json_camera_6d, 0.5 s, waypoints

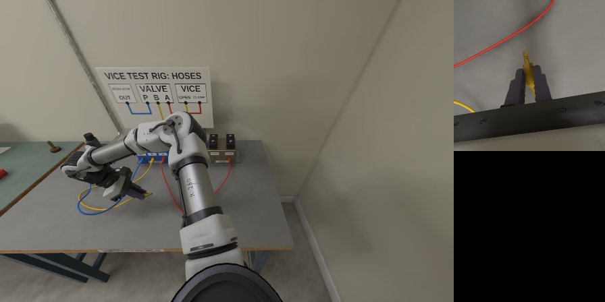R -342 174 607, 48 59 65, 22 63 -74, 14. Base. Head 0 40. Camera 622, 0 -76 -64
{"arm": {"position": [-0.342, 0.174, 0.607], "rotation": [0.850, -0.499, -0.168, 0.224, 0.631, -0.742], "gripper": 0.014}, "base": [0.000, 0.000, 0.000], "head": [-0.001, 0.700]}

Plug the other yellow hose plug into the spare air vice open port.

{"arm": {"position": [-0.225, 0.125, 0.660], "rotation": [0.592, -0.788, 0.169, 0.733, 0.440, -0.518], "gripper": 0.000}, "base": [0.000, 0.000, 0.000], "head": [-0.002, 0.700]}
